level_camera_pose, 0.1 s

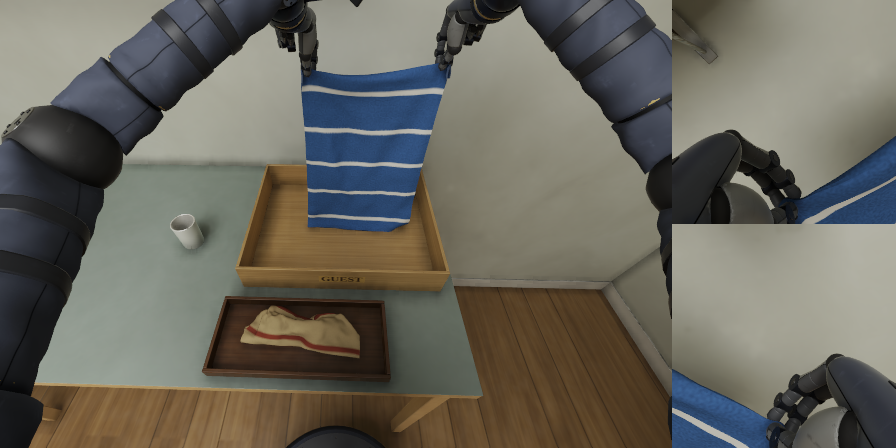R 206 209 589, 0 97 24, 3 -24 97, 0, tips 19 44 121, 23 59 125, 5 52 122, -10 43 56, -22 42 51. L -55 222 595, 0 97 24, -3 24 -97, 0, tips 14 -44 122, 24 -57 124, 6 -58 125, -10 -43 56, -22 -42 51. Base. Head 0 49. Camera 653, 0 75 66, 100 0 0
R552552397500597524503476597000t500500500i500500500m500500500r500500500l500500500 L486555399500597524497524403000t500500500i500500500m500500500r500500500l500500500 B500500500 E500500

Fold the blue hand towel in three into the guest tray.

R552553402500597524503476597000t499516493i498488495m500494497l501499501 L486556403500597524497524403000t503482492i498509497m499511495l501501501
